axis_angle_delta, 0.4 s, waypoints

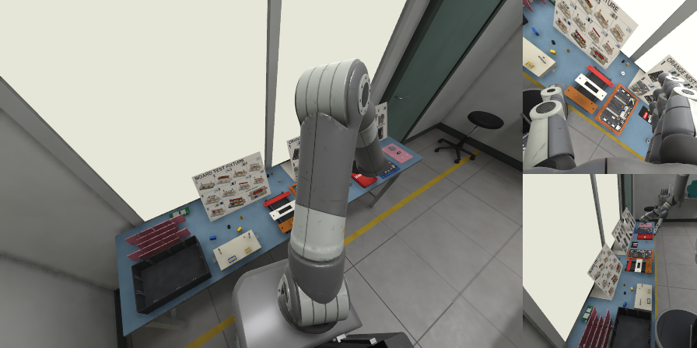R 491 -244 404, 58 33 -75, 70 -67 25, 152, tips 0 -92 176, 30 90 178, 0 90 178, -30 90 178. Base. Camera 14 134 1060, 62 -19 -76, -29 -96 0

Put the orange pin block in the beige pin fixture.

position: -0.6 3.9 -14.9; rotation: -0.55 0.45 0.70 26.3; thumb: 0.0 0.0 0.0; index: 0.0 0.0 0.0; middle: 0.0 0.0 0.0; ring: 0.0 0.0 0.0
